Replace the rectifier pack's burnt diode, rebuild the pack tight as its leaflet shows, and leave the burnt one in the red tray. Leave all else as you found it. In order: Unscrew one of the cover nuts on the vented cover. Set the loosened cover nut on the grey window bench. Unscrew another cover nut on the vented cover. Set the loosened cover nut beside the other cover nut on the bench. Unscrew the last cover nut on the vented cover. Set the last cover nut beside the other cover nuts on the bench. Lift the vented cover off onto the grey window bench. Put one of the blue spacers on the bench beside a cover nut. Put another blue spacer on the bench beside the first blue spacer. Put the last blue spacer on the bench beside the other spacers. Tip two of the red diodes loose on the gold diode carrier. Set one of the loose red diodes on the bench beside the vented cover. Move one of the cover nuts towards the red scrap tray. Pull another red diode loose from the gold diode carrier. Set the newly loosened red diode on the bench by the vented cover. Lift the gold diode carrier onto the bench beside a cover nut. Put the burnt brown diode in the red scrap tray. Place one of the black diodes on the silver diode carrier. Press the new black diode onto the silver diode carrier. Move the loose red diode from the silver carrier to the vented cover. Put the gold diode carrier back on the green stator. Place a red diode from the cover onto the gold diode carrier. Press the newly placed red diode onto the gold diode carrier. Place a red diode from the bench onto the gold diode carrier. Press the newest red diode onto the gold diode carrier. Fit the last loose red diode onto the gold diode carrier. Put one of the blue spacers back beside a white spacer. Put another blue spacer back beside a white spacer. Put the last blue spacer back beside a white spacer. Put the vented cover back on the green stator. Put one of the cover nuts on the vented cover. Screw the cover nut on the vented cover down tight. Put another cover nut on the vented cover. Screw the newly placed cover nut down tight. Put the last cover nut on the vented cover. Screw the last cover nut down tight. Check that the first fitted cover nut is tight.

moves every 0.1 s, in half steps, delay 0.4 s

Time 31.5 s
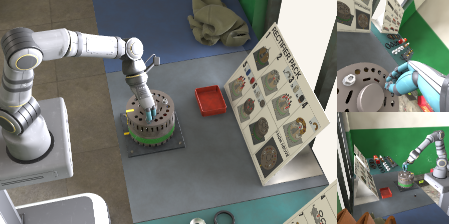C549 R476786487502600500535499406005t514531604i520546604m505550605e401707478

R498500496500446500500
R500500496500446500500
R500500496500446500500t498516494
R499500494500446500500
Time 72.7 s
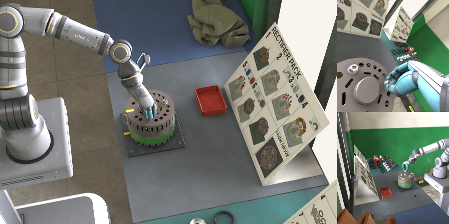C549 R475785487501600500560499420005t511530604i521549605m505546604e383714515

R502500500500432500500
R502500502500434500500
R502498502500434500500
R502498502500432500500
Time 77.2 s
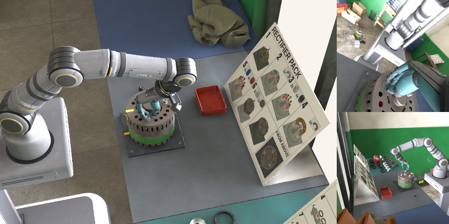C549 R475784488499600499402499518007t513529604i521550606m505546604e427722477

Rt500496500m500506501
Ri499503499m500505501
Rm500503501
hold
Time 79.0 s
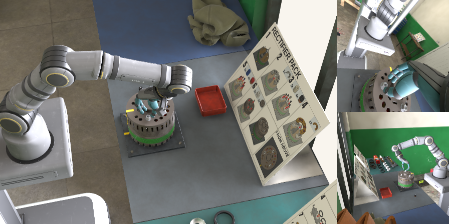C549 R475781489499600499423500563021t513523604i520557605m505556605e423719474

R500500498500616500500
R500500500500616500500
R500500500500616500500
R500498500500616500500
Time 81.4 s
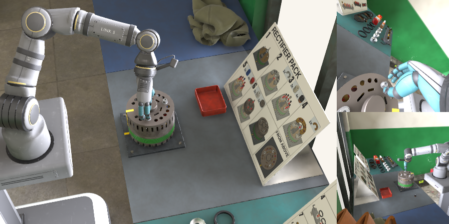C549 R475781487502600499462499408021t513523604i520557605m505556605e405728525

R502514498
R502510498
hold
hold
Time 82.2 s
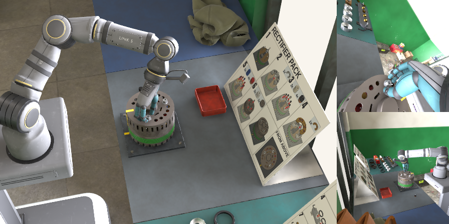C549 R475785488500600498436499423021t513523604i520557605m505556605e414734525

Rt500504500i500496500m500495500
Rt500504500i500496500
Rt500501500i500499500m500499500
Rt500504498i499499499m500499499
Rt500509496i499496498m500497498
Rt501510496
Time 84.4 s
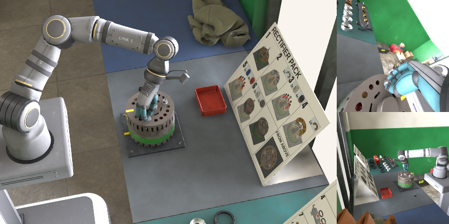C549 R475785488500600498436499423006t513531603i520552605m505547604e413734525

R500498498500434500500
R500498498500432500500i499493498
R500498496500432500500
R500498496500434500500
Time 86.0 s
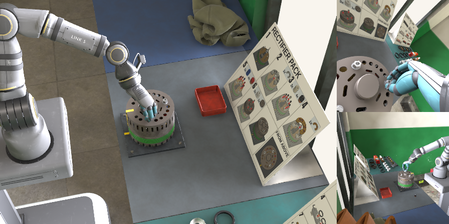C549 R475785487501600500568499427005t513531604i520551605m505547604e382711509

R504498500500432500500t500516493m500495497
R504498502502434500500t500515494i499491497
R504496502502434500500i499492497
R504496502500432500500t500514495
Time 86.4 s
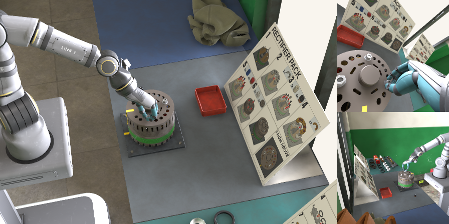C549 R476785487501600500595499467004t514531604i520550605m505546604e378706493

R504496502500432500500m500495498
R504496502500432500500
R502496502502432500500
R502498504500430500500
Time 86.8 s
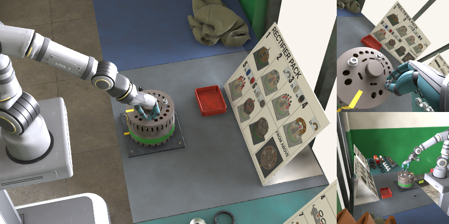C549 R476785487501600501600499504004t513531604i521550605m505546604e378704485

R502498504500430500500t500513495i498494498m500496498
R502498504500432500500t500512496m500497498
R502496504502432500500
R500496504500432500500t500512496
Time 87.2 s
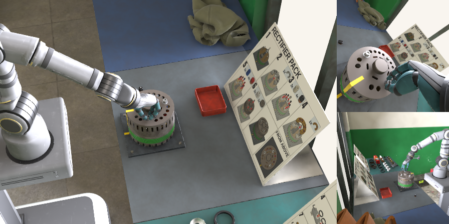C549 R476785487500600501589500546004t513531604i521550605m505546604e383704480

R500496504500432500500i499495498
R500496504500432502500
R500496504500430502500
R500498504500430502500
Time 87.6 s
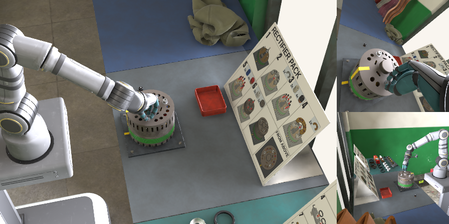C549 R476785488500600501561500579005t513530604i520550605m504546604e392705478

R500496504500432500500t500514495i499494498
R498496504500432500500e547522485
R498496504500432500500t500515495
R498496502500432502500t500515494
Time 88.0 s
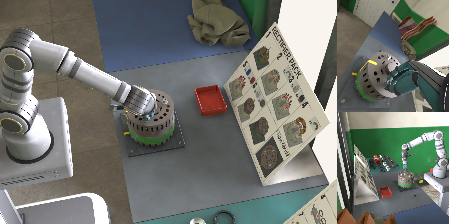C549 R476785488499600500522500598005t513530604i520550605m504546604e402708476

R498496502500432502500
R498496504500432502500t500514495
R498496504500432500500
R498498502500430500500t501514495i498494498m500496498
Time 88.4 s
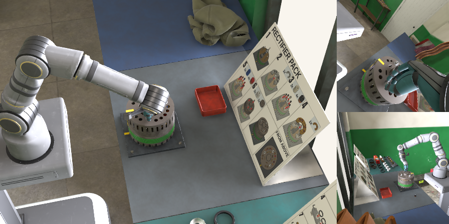C549 R476785488499600500478500598005t513530604i520549605m504546604e411712474

R496498502500430500500
R498498502500432500500
R498498502500432500500
R496498502498434502500
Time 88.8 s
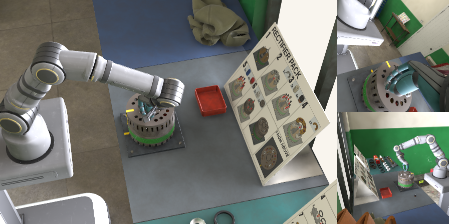C549 R475784489499600500439500580005t512531604i521549605m504546604e419716474

R496496502498444502500
R498496502498458500500
R498494502500476500500
R498494500
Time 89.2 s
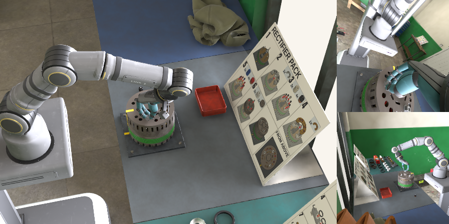C549 R475784488500600500411500546005t512531604i520549605m504546604e424720476

hold
R498496500
Rt501508497i499494498m501497499
hold
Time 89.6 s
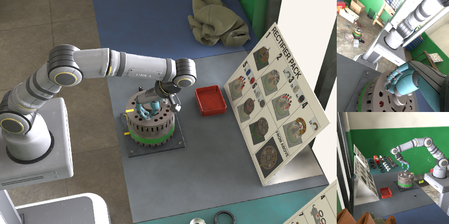C549 R475784488499600499402500519005t512531604i520549605m504546604e426721478

hold
R500494498
R500490498
R500484500t501510497i498494498
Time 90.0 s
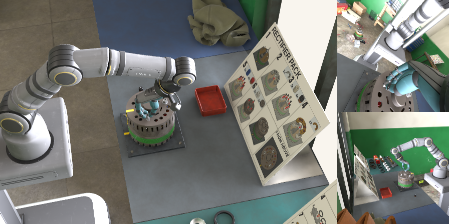C549 R475784489499600499402499518004t512532604i520550605m504547604e426721478

R500482500
R500478500
R500480500
R500486500t501509497
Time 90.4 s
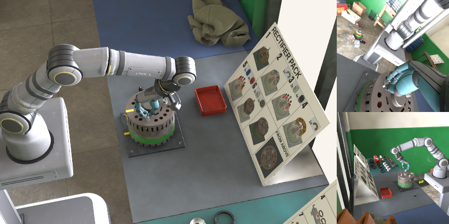C549 R474783488499600499402499518005t512531604i521550605m505547604e426721478

hold
Rt501508497
R502498498
Rm500497499
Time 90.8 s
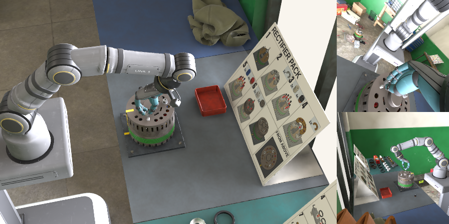C549 R474779489499600499402499518005t513531604i520550605m505547604e425721478

hold
R500500498t501510496m500497498
R497500492500506500500
R496500482500516500500
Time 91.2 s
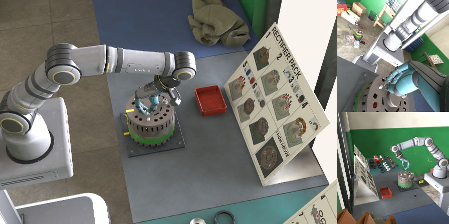C549 R475779489499600499402499518005t513531604i520550605m505547604e425721478

R495498470500528500500t500511496i498492497m500496498
R494500460500536500500
R494500456500540500500
R493500454500542500500
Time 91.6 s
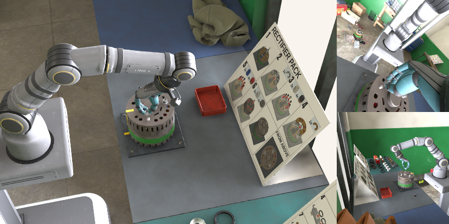C549 R474779488499600499402499519005t514531604i520551605m505547604e425720477

R494500458500542500500
R494500460500542500500
R494500464500542500500
R493500469500544500500
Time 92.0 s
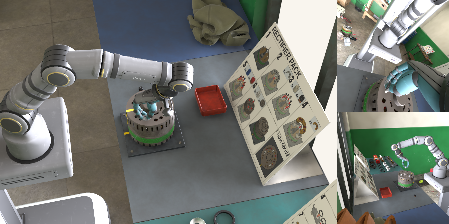C549 R473779482499600499408499539005t513531603i520551605m505547604e423719474

R493502473500544500500
R493502475500542500500
R496502476500542500500
R496502480500542500500
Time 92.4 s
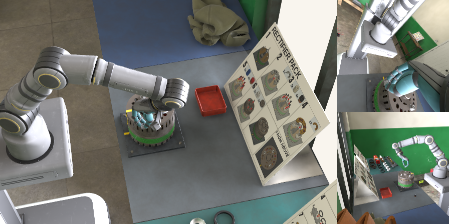C549 R472779475499600499421500562005t513531603i520551605m505547604e420717471

R496506480500542500500
R496508482500542500500
R496512482500542500500
R496514482500542500500
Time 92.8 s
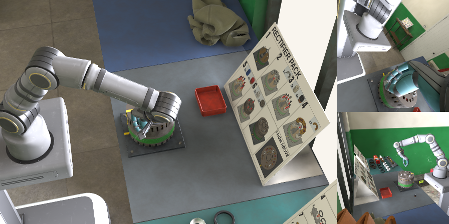C549 R472779470499600500442500581005t513531603i520551605m505547604e416715469

R496518484500542500500
R496518484500542500500
R497520486500542500500
R497522486500542500500
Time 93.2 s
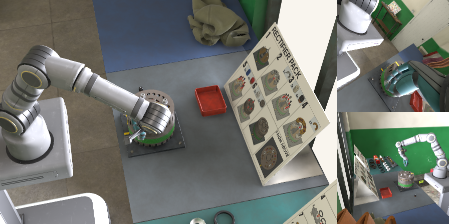C549 R471781467499600500466500594005t513531603i520551605m505547604e412713468

R499524488500542500500
R499526488500542500500
R499528490500542500500
R497530490500542500500
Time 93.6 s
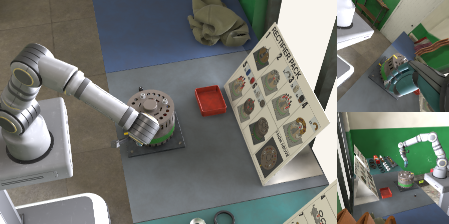C549 R470784464499600500492500600005t513531603i520551605m505547604e409711468

R497530492500542498500
R499530494500542498500
R500530496500542500500t500510497i498491497
R500532498500542500500
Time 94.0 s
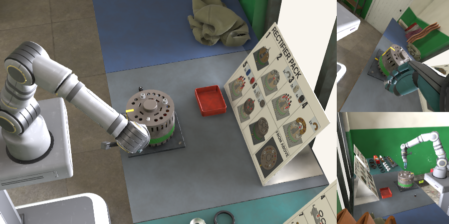C549 R470789462498600501520500598005t513531603i520551605m505547604e406710468

R500534498500542500500
R500538500500542500500
R500540500500542500500
R500544500500542500500t500512496m500496498
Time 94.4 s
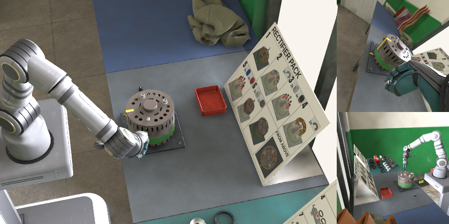C549 R470796460499600501548499588005t513531604i520551605m505546604e402708469

R500550500500542500500t500514495i498489496m500495498
R500554500498540500500t501516494i498488495m500494497
R498546500498528500500t501514494
R500532500498516500500t501514495i497489496
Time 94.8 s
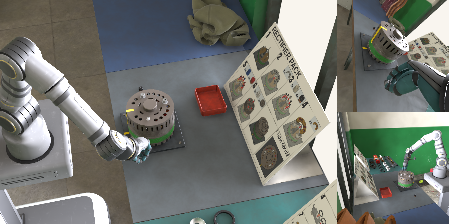C549 R470802460499600502568499574004t513531604i520551605m505546604e401708470

R500522498t500510497i497491497m499496498
R502518500t500507498i498492498m500498499
R502512500i498493498
R502508500t500506498
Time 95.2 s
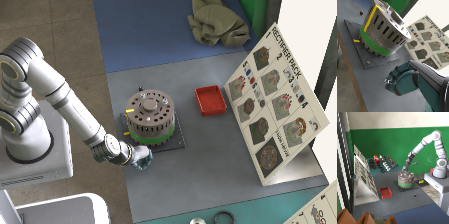C549 R470812460499600501584500555003t513532604i521550605m505546604e402708470

Rm500500501
Ri499494498
hold
hold
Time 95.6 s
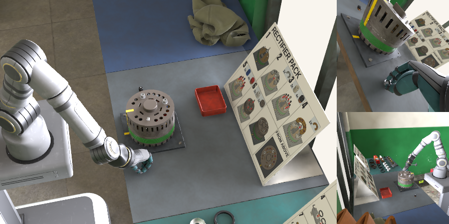C549 R470815460500600501585500553004t513531604i520550605m505545603e404709469

R502506498t500506498m500501500
R502508498i499495498m500502500
R502508498
Rt500508498i498494498m500500501
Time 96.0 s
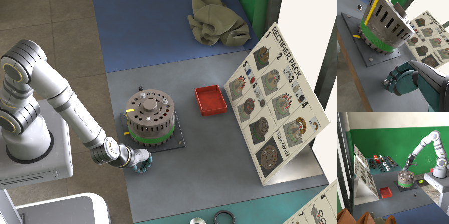C549 R470815460500600501585500553004t513530604i520550605m505544604e404709469

Rt500512496i498492497m500497499
Rt501517494i498490496m500493497
Rt501515494
Rt501511497i498493498m500495498
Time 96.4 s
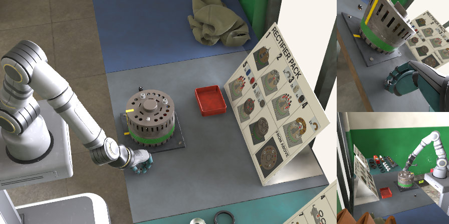C549 R470816460500600501585500553005t513530604i521550605m505546604e404709468

Rt500503499i499498499m500498499
Rt500499500i500501500m500501500
Rt500499500i500501500m500502500
Rt500498500i500502500m500503500
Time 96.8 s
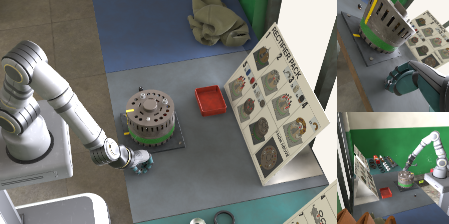C549 R470816460500600501585500552004t513531604i521549605m505547605e405709468

Rt500498500i500503500m500504501
Rt500493500i500506500m500508501
Rt500490500i499508500m500512501
Rt499490500m500512501
Rt499491500i499502500
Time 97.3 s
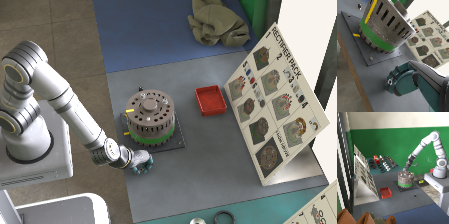C549 R470816460500600501585500552008t513529604i521552605m505548604e405709468

Rm500501500
Rm500498500
Rt500501500i500501500m501500500
Rt501511498i500497499m500497499
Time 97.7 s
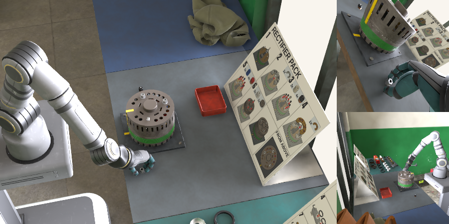C549 R470816460500600501585500553024t513522604i520559605m505558605e405709468

Rt502519496i499493499m500494498
Rt502521494i499491498m500492497
Rt501515496i499493499m500493498
Rt499488503i501505501m500504502
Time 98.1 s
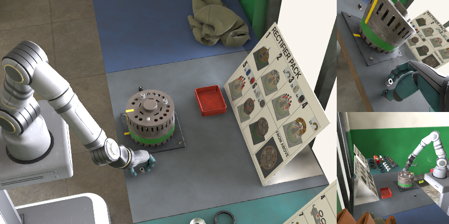C549 R470816460500600501585500553030t512517604i520559605m505559605e405709468

Rt498483505i501506502m500505503
Rt498482504i501507502m500505503
Rt499493501i501504501m500502501
R502504502t500497500
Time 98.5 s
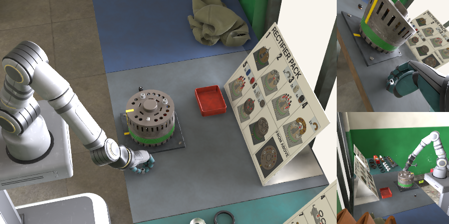C549 R470816460500600501585500553007t514534601i519553604m505554603e405710468

hold
Rt501501500
Rt501502500
Rt501503500i500501500
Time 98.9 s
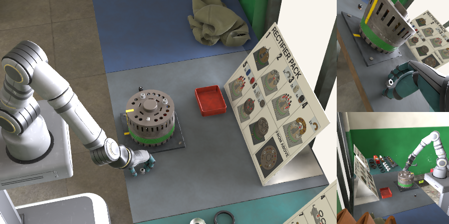C549 R470816460500600501585500553028t512518605i520559606m505558606e405709468

Rt501504499i499500500
R500500502
R500494502t501504499
R500484500
R502470500t500500501i500499500
R502468500
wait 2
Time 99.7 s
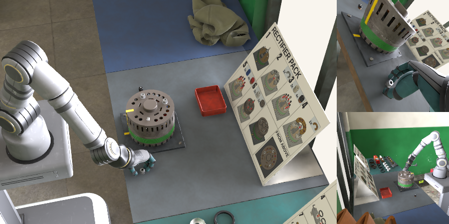C549 R470815460500600501585500553025t513521604i519559605m505558606e404709469

hold
hold
R500482500500506500500
R500460500500516500500
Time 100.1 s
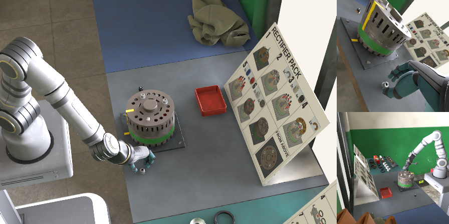C549 R470811460500600501585500553025t513521605i519558605m505558606e401708470

R502432502500526500500
R503416506500536500500
R503414508500540500500
R503422512502542500500
R505438514502542500500
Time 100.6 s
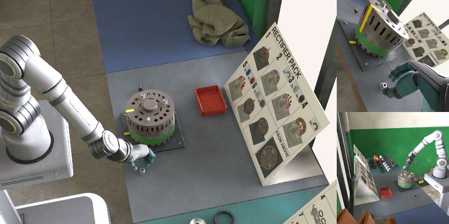C549 R470808460500600501587500549025t513521605i519558605m505558606e399707472

R510452515500542500500
R512462519500542500500
R515466525500544500500m500499500
R515468531500544500500
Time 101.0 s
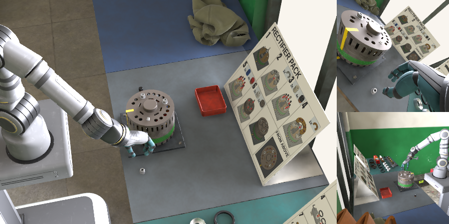C549 R470793461500600501596500527025t513521605i519558605m505558606e385704479

R518470534500544500500
R520474536500542500500
R520478536502544500500
R520482536502544500500
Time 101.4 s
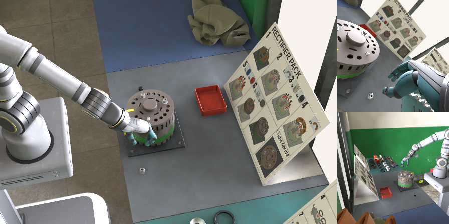C549 R472785464500600501600500500025t513521605i519558605m505558606e378704483

R520484536500544500500t500501500i501499500
R520490536500542500500
R518494534500542500500
R515498533500544498500
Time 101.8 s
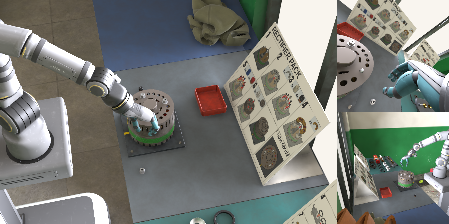C549 R475779471500600501595500470024t513521605i519558605m505558606e377705492

R515498531500544498500m500499500
R515500531500544498500
R515500531502542500500e536506516
R513498531502542500500
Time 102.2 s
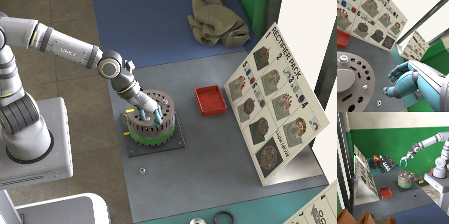C549 R478778477500600500586500448023t513521605i520557605m505558606e380706495

R513500533500542500500
R513502533500542500500
R513504531500542500500
R513504529500542500500
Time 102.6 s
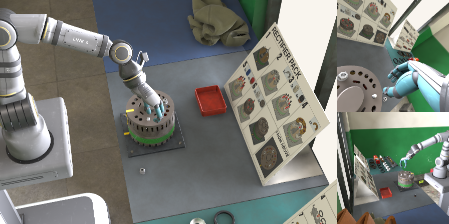C549 R480777483501600500568499426023t513521605i520557605m505557606e386707497

R511502529502542500500e539534546
R511502529502542500500
R513502529502542500500
R513504529500542500500
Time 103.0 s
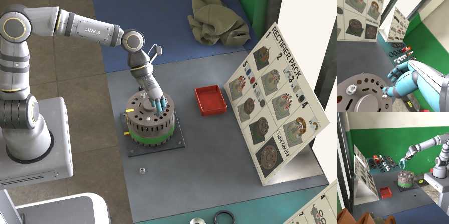C549 R483777488501600500545499411023t513521605i520557605m505557606e392711508

R513506529500542500500
R511506527500542500500
R511508527500542502500
R509508527500542500500
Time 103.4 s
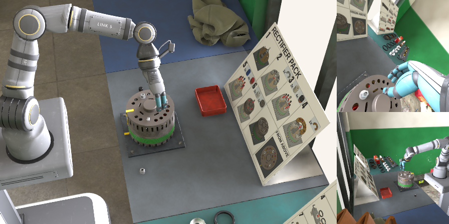C549 R484778494502600500519500402023t513521605i520557605m505557606e399718517

R509508525500540500500
R508506521502534500500e540528498
R508506515502526500500
hold
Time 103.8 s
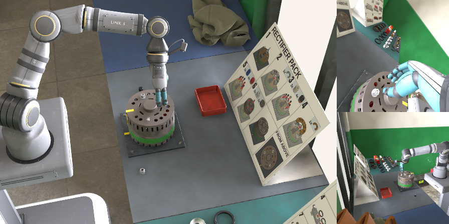C549 R486779500501600499488499401023t513521605i520557605m505557606e410728523

R500502502500506500500
hold
hold
hold
